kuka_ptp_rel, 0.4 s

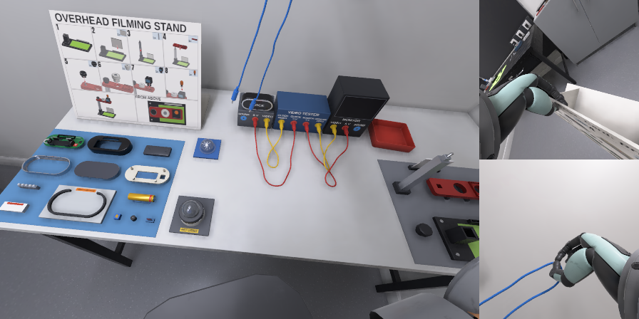R joints 149 86 -107 118 -147 68 -115, 551 -215 1312, 72 2 -70, 70 -5 71, 0, tips 15 32 91, 16 44 92, 6 37 57. L joints -66 15 47 106 55 -47 55, -127 634 765, 0 -2 -100, -1 -100 2, 0, tips -2 -44 99, 17 -34 99, 4 -49 106. Torso joints 210. Base. Head -14 46. Camera 153 -14 1321, 55 -18 -82, -24 -97 5

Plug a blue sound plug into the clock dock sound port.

R: PTP_REL {A1 -0.13, A2 0.43, A3 -0.04, A4 0.02, A5 0.08, A6 -0.36, A7 -0.09}
L: PTP_REL {A1 -0.19, A2 -0.31, A3 0.07, A4 0.51, A5 -0.19, A6 -0.11, A7 0.18}
SET_base({forward -7.1, left 56.1, turn_left 3.94})
